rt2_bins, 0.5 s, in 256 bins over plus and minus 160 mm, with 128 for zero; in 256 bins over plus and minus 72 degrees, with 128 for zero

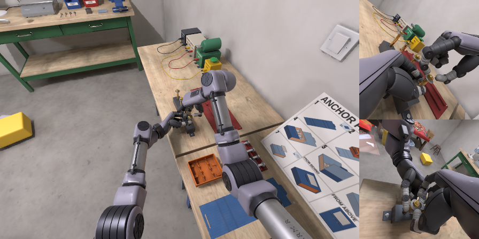R 664 -190 900, 0 1 -100, 44 90 1, 15, tips 15 25 108, 23 68 109, 5 43 73, -11 40 66, -27 38 59. L 659 -186 871, -24 -96 -16, -97 24 0, 3, tips 15 -39 124, 21 -57 125, 5 -58 126, -12 -42 56, -28 -39 52. Base. Head -16 52. Camera 233 -20 1455, 60 -17 -78, -27 -96 0

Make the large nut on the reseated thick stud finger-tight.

0 129 124 128 128 128 141 216 128 128 128 128 128 128 128 128 128 128 128 128 128 128 128 128 128 128 128 128 128 255 128 128 128 128 128 128 128 128 128 128 127 127 128 128 128 128 128 128 128 128
